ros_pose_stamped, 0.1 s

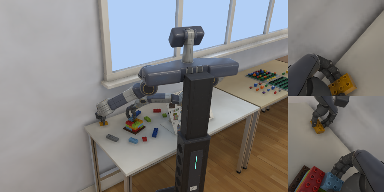R 448 247 857, 0 0 -100, 82 58 0, 25, tips 14 26 124, 23 66 125, 7 67 125, -10 43 56, -22 42 51. L 538 457 802, 0 -1 -100, -100 -5 0, 25, tips 15 -26 124, 24 -66 125, 5 -66 125, -10 -42 56, -22 -42 51. Base. Camera -1215 609 1917, 86 -24 -46, -28 -96 -1
right_pose: {position: {x: 0.4476, y: 0.2473, z: 0.8573}, orientation: {x: 0.460, y: 0.888, z: 0.001, w: 0.001}}
right_gripper: {position: 0.0254}
right_thumb: {thumb_x: 0.0142, thumb_y: 0.0261, thumb_z: 0.1242}
right_index: {index_x: 0.0229, index_y: 0.0665, index_z: 0.1250}
right_middle: {middle_x: 0.0067, middle_y: 0.0666, middle_z: 0.1254}
right_ring: {ring_x: -0.0101, ring_y: 0.0432, ring_z: 0.0556}
right_little: {little_x: -0.0221, little_y: 0.0424, little_z: 0.0507}
left_pose: {position: {x: 0.5379, y: 0.4567, z: 0.8016}, orientation: {x: 0.724, y: -0.690, z: 0.003, w: 0.002}}
left_gripper: {position: 0.0254}
left_thumb: {thumb_x: 0.0151, thumb_y: -0.0257, thumb_z: 0.1241}
left_index: {index_x: 0.0239, index_y: -0.0661, index_z: 0.1251}
left_middle: {middle_x: 0.0054, middle_y: -0.0662, middle_z: 0.1250}
left_ring: {ring_x: -0.0100, ring_y: -0.0421, ring_z: 0.0561}
left_little: {little_x: -0.0219, little_y: -0.0419, little_z: 0.0510}
base: {forward: 0.0000, left: 0.0000, turn_left: 0.000}

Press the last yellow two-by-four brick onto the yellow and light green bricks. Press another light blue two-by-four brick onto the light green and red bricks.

right_pose: {position: {x: 0.4446, y: 0.2473, z: 0.8544}, orientation: {x: 0.460, y: 0.888, z: 0.000, w: 0.001}}
right_gripper: {position: 0.0104}
right_thumb: {thumb_x: 0.0162, thumb_y: 0.0583, thumb_z: 0.1122}
right_index: {index_x: 0.0215, index_y: 0.0520, index_z: 0.1200}
right_middle: {middle_x: 0.0052, middle_y: 0.0490, middle_z: 0.1183}
right_ring: {ring_x: -0.0103, ring_y: 0.0434, ring_z: 0.0555}
right_little: {little_x: -0.0217, little_y: 0.0424, little_z: 0.0506}
left_pose: {position: {x: 0.5379, y: 0.4567, z: 0.8015}, orientation: {x: 0.724, y: -0.690, z: 0.003, w: 0.002}}
left_gripper: {position: 0.0108}
left_thumb: {thumb_x: 0.0182, thumb_y: -0.0587, thumb_z: 0.1111}
left_index: {index_x: 0.0217, index_y: -0.0494, index_z: 0.1193}
left_middle: {middle_x: 0.0051, middle_y: -0.0495, middle_z: 0.1180}
left_ring: {ring_x: -0.0105, ring_y: -0.0416, ring_z: 0.0567}
left_little: {little_x: -0.0216, little_y: -0.0419, little_z: 0.0509}
base: {forward: 0.0001, left: 0.0000, turn_left: 0.000}
